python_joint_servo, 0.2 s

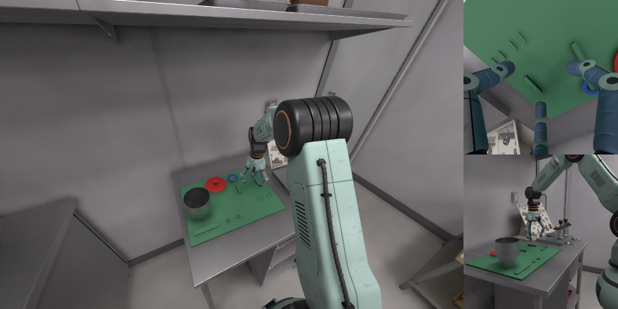R joints 22 26 95 3 52 -39, 469 -198 101, -1 0 -100, 96 26 -1, 75, tips 0 -46 146, 39 23 147, -39 23 147. Torso joints 280. Base. Camera 48 167 665, 70 -39 -60, -49 -87 0
arm.servo_j([0.390, 0.462, 1.656, 0.054, 0.909, -0.687])
arm.gripper.move(0.075)
arm.move_thumb(0.000, -0.046, 0.146)
arm.move_index(0.039, 0.023, 0.147)
arm.move_middle(-0.039, 0.023, 0.147)
torso.move(0.280)
base.move(0.000, 0.000, 0.000)

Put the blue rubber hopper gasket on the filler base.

arm.servo_j([0.347, 0.522, 1.551, 0.056, 0.943, -0.497])
arm.gripper.move(0.076)
arm.move_index(0.040, 0.023, 0.147)
arm.move_middle(-0.040, 0.023, 0.147)
